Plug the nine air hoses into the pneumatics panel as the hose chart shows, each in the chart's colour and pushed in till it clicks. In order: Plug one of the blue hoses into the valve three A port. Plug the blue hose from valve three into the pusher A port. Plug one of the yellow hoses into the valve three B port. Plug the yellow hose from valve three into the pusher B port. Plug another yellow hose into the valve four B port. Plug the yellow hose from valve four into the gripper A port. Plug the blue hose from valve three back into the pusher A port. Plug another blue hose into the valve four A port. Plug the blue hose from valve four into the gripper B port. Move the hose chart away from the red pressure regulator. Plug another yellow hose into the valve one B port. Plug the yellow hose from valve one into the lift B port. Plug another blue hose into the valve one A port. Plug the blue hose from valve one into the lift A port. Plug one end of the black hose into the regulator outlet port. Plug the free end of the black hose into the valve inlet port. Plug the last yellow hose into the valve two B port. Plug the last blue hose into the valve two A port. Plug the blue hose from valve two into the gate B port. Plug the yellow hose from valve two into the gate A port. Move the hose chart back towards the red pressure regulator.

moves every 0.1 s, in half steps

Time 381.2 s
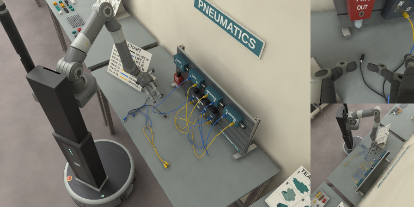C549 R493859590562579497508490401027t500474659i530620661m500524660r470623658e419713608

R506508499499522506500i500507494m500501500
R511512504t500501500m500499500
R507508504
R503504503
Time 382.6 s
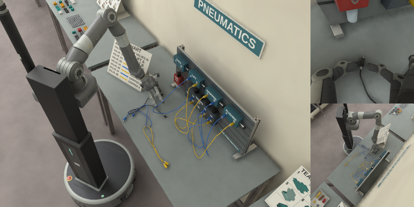C549 R501872590561579492502489401024t500475658i530624657m500522660r470625657e423725612

R503528497e511526504
R500514500e503514503
R498506500e504504499
Re502500500
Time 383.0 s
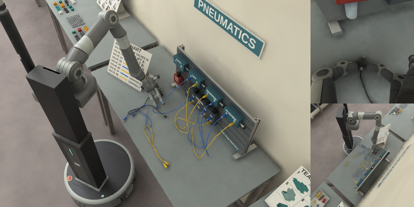C549 R501874590561579493502489401023t500476658i530624657m500522660r470625657e424728612

Rt500503500m500496500
Rt500504500m500495500
Rm500495500
Rt500503500m500495500
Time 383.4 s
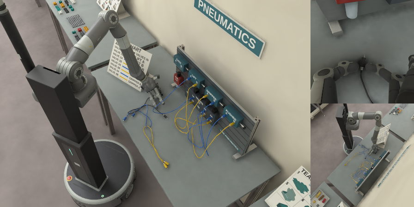C549 R501874590561579493502490401015t500479657i530624657m500518660r470625657e424728612

Rt500503500m500495500
Rm500495500
Rt500503501m500495500
Rt500503501m500495500
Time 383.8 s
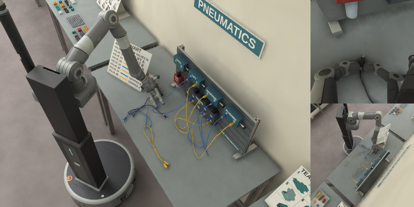C549 R501874590561579493502489401008t500482658i530624657m500513660r470625657e424728612

Rt500499500m500499499
Rt500503499i500498502m500494497r500498501
R500500500i500497503r500497502
R500492500t500503499i500496503r500496503
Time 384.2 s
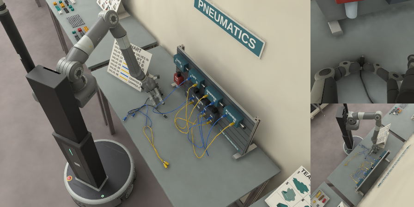C549 R501874590561579492502489401007t500482658i530623658m500512660r470622659e424728612

R498480499i500495504r500496504
R487464491t500504498i500495504m500494497
R476456485i500496503m500493497r500494505
R474460486t500505498i500495504m500492496r500496503
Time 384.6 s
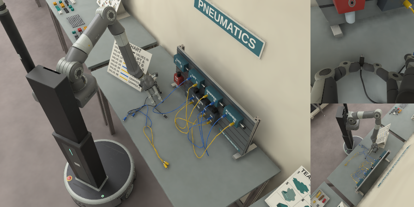C549 R497866587561579493502489401006t500482658i530617663m500512660r470617663e422721610

R481470490i500495504m500491495e484470494
R490484494t500506497i500495504m500490495r500497502e489484498
Ri500494504r500495504e496496501
Rt500507496i500494504m500489494r500494504
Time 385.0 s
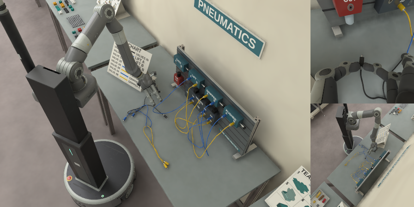C549 R495863586561579493502489401006t500482658i530611667m500512661r470613666e420717610

Ri500494504m500488493r500494504
R500498498t500508496i500494503m500487493r500497502
R490488494t500509495i500495503m500486492r500496503
R479476489i500495503r500495503
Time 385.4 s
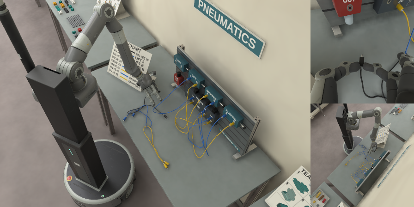C549 R494861586561579492502489401006t500482658i530604671m500511661r470608670e420716609

R462454478500498500500t500510495i500496502m500485491r500496502
R454436470498494500500i500496502m500484490
R472434470487480497500t500511494i500496502r500497502e461446485
R501442477476462493500i500499501m500483489r500496502e464468494
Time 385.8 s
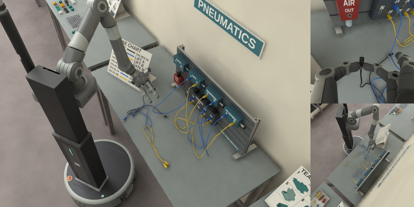C549 R487848580563578495513482402006t500482658i530600674m500512661r470604672e414704605

R524454488471452490500m500482489e479486499
R540466495471450489500t500512493i500503499m500481488r500500499e495504505
R554490504474454488500i500504498
R565514515481464488500i500504497m500480487r500504498
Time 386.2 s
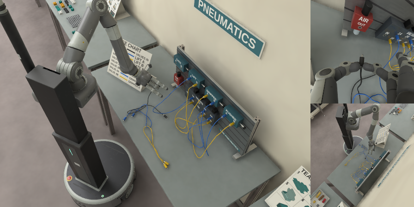C549 R497843580569572503544461419006t500482658i530602673m500512661r470602672e413704606

R573534530490480492500t500513492i500503498m500479486
R575540538
R569526539t500514492m500478485
R560508537e514524505
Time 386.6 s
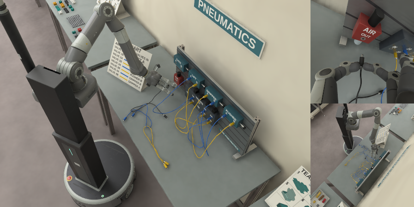C549 R513850588571571505547458423006t500482658i530605671m500512661r470605671e420715608

R546500528t500515491m500477484e507516504
R529500520e506508501
R517498510i500498501m500475482r500498501e504504499
R507498503i500494503m500477484r500495502e502504500
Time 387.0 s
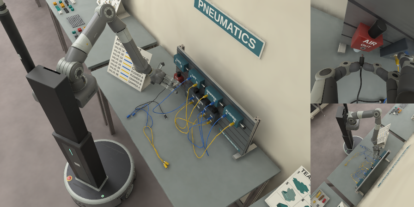C549 R519850591571571505547458422006t500482658i530604672m500512661r470604672e422717609

Rt500511493i500492504m500482488r500493504e500500500
R500500500t500511494i500492504m500482489r500493504
Rr500494503
Rr500496501
